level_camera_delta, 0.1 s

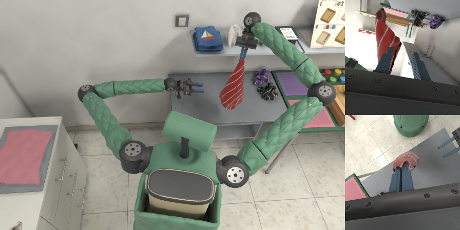R 416 924 1107, -11 90 -41, -96 0 27, 2. L 223 1174 1122, 97 21 8, -8 1 100, 40. Base. Camera 2120, 2 79 61, 100 -3 0

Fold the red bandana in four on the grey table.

R500500500500500500498 L500500500
